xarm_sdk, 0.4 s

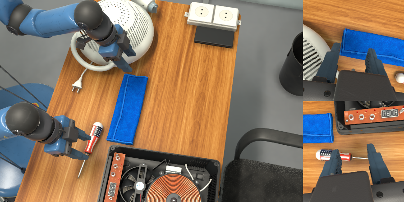R 546 -172 142, 47 7 -88, 14 -99 0, 46. L 608 120 153, 40 2 -91, 2 -100 -1, 46. Camera 809 -438 1108, -10 41 -90, 98 20 -1
right.set_servo_cartesian([545.8, -172.4, 142.1, -179.9, -28.1, 8.1])
right.set_gripper_position(417)
left.set_servo_cartesian([607.6, 119.7, 152.6, -179.4, -23.9, 1.0])
left.set_gripper_position(416)

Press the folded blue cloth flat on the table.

finish()
